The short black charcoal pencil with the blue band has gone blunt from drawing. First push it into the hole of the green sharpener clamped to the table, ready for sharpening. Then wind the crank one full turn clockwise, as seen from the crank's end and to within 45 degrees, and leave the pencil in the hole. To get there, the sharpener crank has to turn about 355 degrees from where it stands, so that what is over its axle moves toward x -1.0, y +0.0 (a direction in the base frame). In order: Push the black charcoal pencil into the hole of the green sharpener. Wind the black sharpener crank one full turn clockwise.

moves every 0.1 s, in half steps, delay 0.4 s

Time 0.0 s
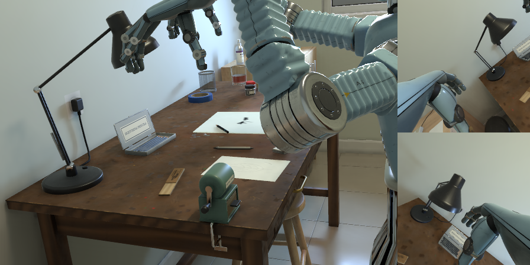C517 R495525568500600500408500538108t516523626i525655627m507655627r489656622l472656603e561527604 L484530468500600500592500462108t516477626i525345627m507345627r489344622l472344603e534543411

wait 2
Rr500488503l500497502
Rr499453501l502470515
Ri501500500r500422477l507429508
Rr502427450l509414472
Rr502460454l504443448
Rr501488478l502480459
Rr501499496l500498481
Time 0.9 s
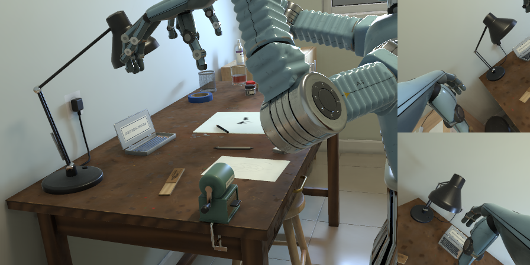C517 R495525568500600500408500538108t516523626i525655627m507655627r488621625l473635615e561527604 L484530467500600500592500462108t516477626i525345627m507345627r489344622l472344603e534543411

Rr501499497l501499493
R501504504t500511502i500488500m500488500r500499495l501500495
R504510510500498500500t500512500r500499496e512504516
R505518517500494500500i500488500m500488500e523502527
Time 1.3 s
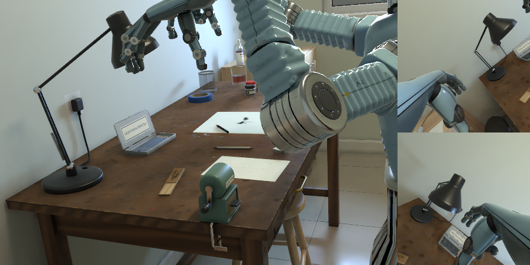C517 R495525568500600500408500538108t516523627i526655627m507655627r490564576l479561569e561527604 L484529467500600500592500462108t516477626i525345627m507345627r489344622l472344603e534543411

R506524524500492500500t500511500i500488500m500488500e533506538 L503498500
R508528534500490500500i500488500m500488500e545506548
R510532543500488500500i500488500m500488500e557506554
R513536548500486500500t500506499i500488500m500488500e562512554
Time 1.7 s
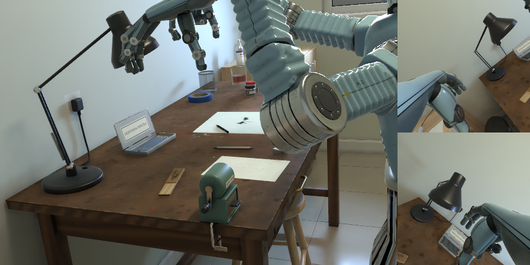C517 R495526570500600500407500537094t516534628i526644627m506644627r491563572l479561563e562527605 L483530467500600500592500462108t516477626i525345627m507345627r489344622l472344603e534543411

R514538550499486501500t500505500i500490500m500490500e560526548
R513542548497486500500t500510500i500495500m500495500e556532541
R510542546499486499500t500510500i500497500m500497500
R510542546500486500500t500511499i500499500e546540528
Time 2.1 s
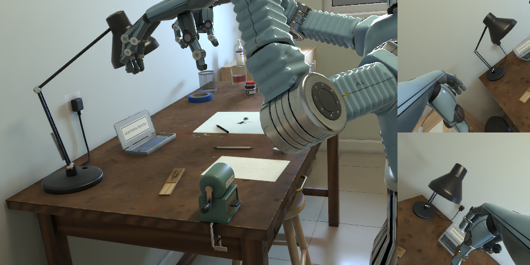C517 R497533578500600501404500529071t516542628i526629627m506629627r491563572l479561563e572528615 L484530467500600500592500462108t516477626i525345627m507345627r489344622l472344603e534544411

R516542546500486500500t500499500i500497500m500497500r500500499e546544525
R517542547500486500500t500505500i499494499m500494499r500500496l501500497e550538524 L501500501
R514540547500488500500t500503500i500499500m500499500r500500499l501500500e555528523
R511540547500488500500t500509500i500498500m500498500r500500497l501500498
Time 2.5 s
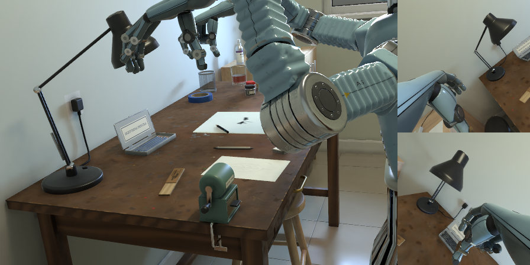C517 R499542588500600500402500519052t516552628i526621627m506621627r491563572l479561563e584534624 L484529467500600500592500462108t516477626i525345627m507345627r489344622l472344603e534544411

R511542547500486500500t500501500i500504501m500504501r500500501l500500502
R510544548500486500500i500503500
R510544546500488500500
R510544546500488500500
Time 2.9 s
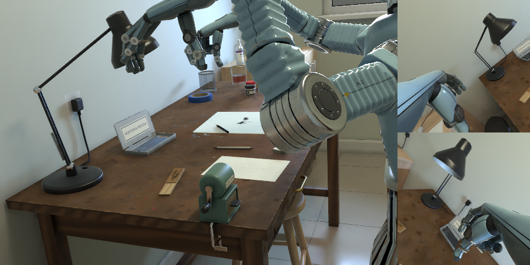C517 R502552599500600500400500508044t516557628i525617627m506618627r491563571l480561561e595543630 L484530468500600500592500462108t516477626i525345627m507345627r489344622l472344603e534544411

R509542550500486500500
R509542553500486500500
R510542548500486500500
R513542546500488500500
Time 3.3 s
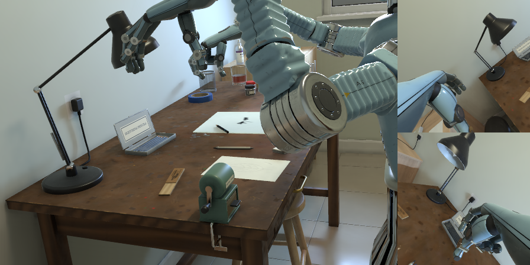C517 R505561609500600500400500497046t516558628i525620627m506621628r491563571l479561563e605548633 L484530468500600500592500462108t516477626i525345627m507345627r489344622l472344603e534544411

R513540546500488500500
R512542544500486500500
R510544543500486500500
R510546543500486500500
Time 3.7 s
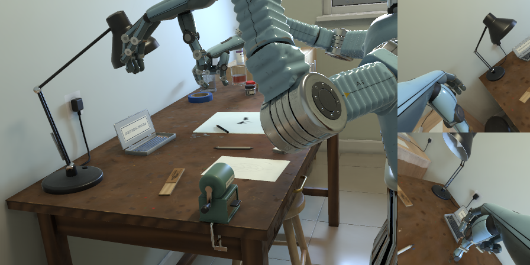C517 R507571620500600500401500486046t516558628i525620627m506621628r491563571l479561563e612552633 L484530468500600500592500462108t516477626i525345627m507345627r489344622l472344603e534544411

R512546544501488499500
R510540543501488499500
R509532536500490500500
R508522526500492500500
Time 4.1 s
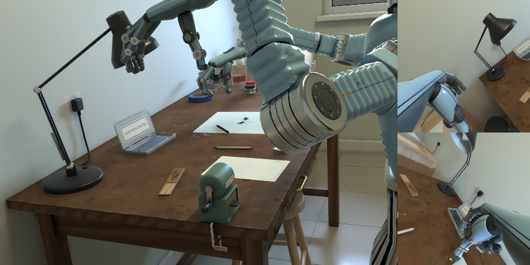C517 R509581630499600500403499476046t516558628i525620627m506621628r491563571l479561563e615556633 L484530468500600500592500462108t516477626i525345627m507345627r489344622l472344603e534544411

R507516519501494499500
R504510513
hold
R501500501500500500500
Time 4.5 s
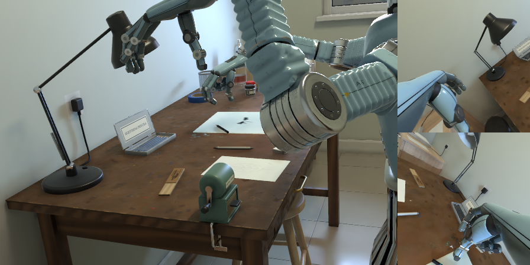C517 R511589638499600499405499467046t516558628i525620627m506621628r491563571l479561563e614561632 L484530468500600500592500462108t516477626i525345627m507345627r489344622l472344603e534544411

hold
hold
R501504499t500509498i500495500m500495499
R501512499
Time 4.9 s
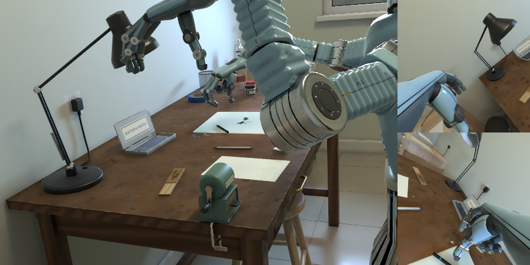C517 R512591640500600500406500465046t516558628i525620627m506621628r491563571l479561563e613562632 L484530468500600500592500462108t516477626i525345627m507345627r489344622l472344603e534543411

R500520500t500504499i500495500m500495500
R500526500t500502500i500495500m500495500
R500534500t500501500i500500501m501500500
R499540501t500505500i500499500m500499500r499500499l501500499
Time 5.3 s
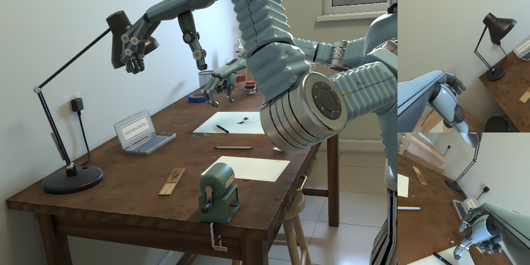C517 R512591640500600500406500465039t516562627i525618627m506618627r491563571l479561563e613562632 L484530468500600500592500462108t516477626i525345627m507345627r489344622l472344603e534543411

R499542501t500500499r499500500l501500500
R501544499t500503500i500496500m500496500r500500499l501500499
R501544499t500498500i500498500m500497500r500500501l501500501
R500542500
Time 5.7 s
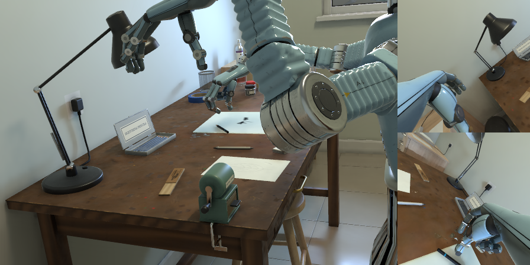C517 R512598640500600500406500465031t516567627i526614628m507614627r491563571l479561563e613565631 L484530468500600500592500462108t516477626i525345627m507345627r489344622l472344603e534543411

R500536500t500498500
R501530499
R501522499
R500514500
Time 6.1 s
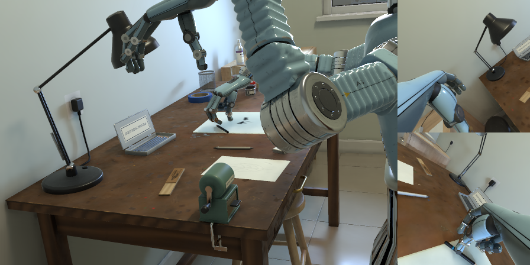C517 R511608640500600500406500465026t516568626i525611628m507611627r491563572l479561562e614569630 L484530468500600500592500462108t516477626i525345627m507345627r489344622l472344603e534543411

R500506500
hold
hold
R500502500t500502502i500495500m500495500
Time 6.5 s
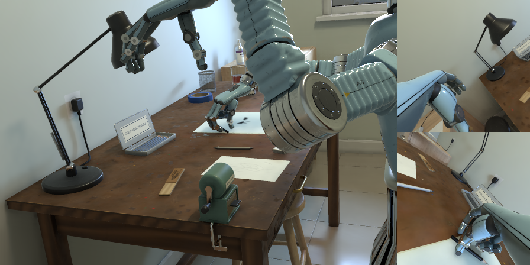C517 R512614640500600500406500465028t516567626i525611627m507611627r491563572l480561563e613573628 L484530468500600500592500462108t516477626i525345627m507345627r489344622l472344603e534543411

R499506499t500505500
Rt500506499i500495500m500495500
Ri500495500m500495500
Ri500495500m500495500
Ri500495500m500495500
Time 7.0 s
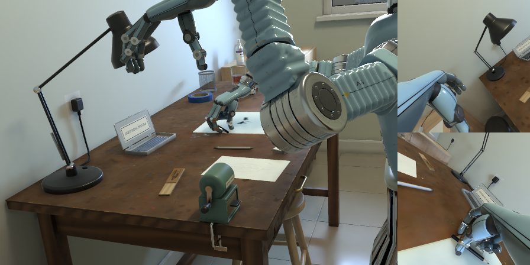C517 R511615640500600500406500465026t516568627i526610627m507610627r491563572l480561563e613573628 L484530468500600500592500462108t516477626i525345627m507345627r489344622l472344603e534543411

Ri500495500m500495500
Ri500495500m500495500
Rt500500499i500495500m500495500
Ri500495500m500495500
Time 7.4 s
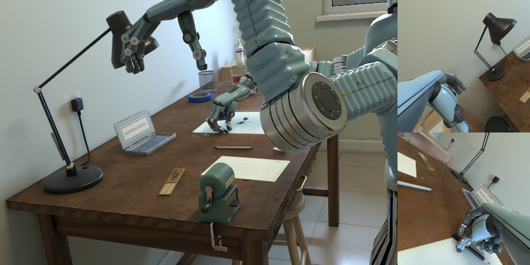C517 R511615640500600500406500465013t516573626i526604627m507603627r491563572l480561563e613574628 L484530468500600500592500462108t516477626i525345627m507345627r489344622l472344603e534543411

Ri500495500m500496500
Ri500495500m500495500
Ri500494500m500499500
Rt500502500i499498500r500500499
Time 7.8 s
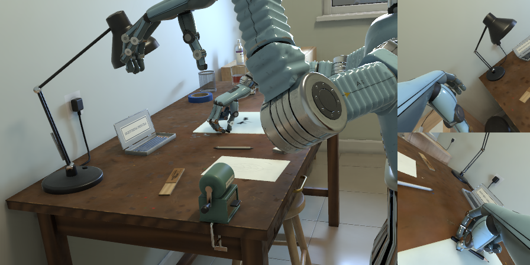C517 R511615640500600500406500465007t516574626i526599627m507596627r491563572l480561563e613573628 L484530468500600500592500462108t516477626i525345627m507345627r489344622l472344603e534543411

Rt500505499i499498499m500498499r500500497l500500498
Rm500498499l500500497
Rt500505499r500500496l501500497
Rl501500497
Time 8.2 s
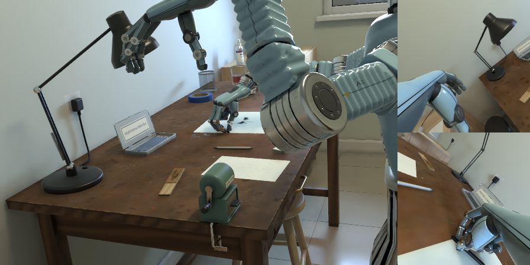C517 R511615640500600500406500465002t516574626i526593627m507592627r491563572l480561563e613573628 L484530467500600500592500462108t516477626i525345627m507345627r489344622l472344603e534543411

R500500500t500505499i499498500m500497499r500500497l501500497
R500498500r499500497
R499492499t501506498r499501497l500500498
R499486499
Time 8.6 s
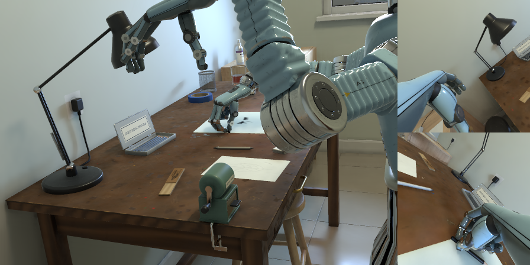C517 R511615640500600500406500465001t516575626i526593627m507593627r491562569l479561560e613573628 L484530468500600500592500462108t516477626i525345627m507345627r489344622l472344603e534543411

R500480500t501506498i499497499m499495498r500501497l501500498
R500478500
R500478500t501506497i499496498r500501497l501500498
R500480500e503484506
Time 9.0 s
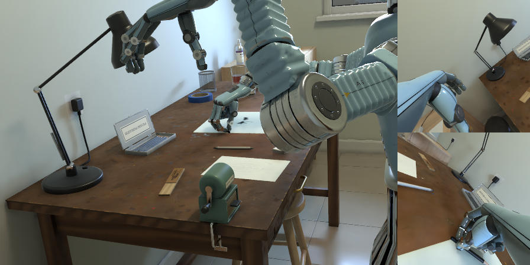C517 R511614640500600500406500465000t516576627i525592627m507593628r491562566l479561557e613573628 L484530468500600500592500462108t516477626i525345627m507345627r489344622l472344603e534544411

R500484500t501507497m499494497r499501498l500500498
R501488501
R501490499t500506498i499496499r499501498l500500498
R501492499t500505499r500501498
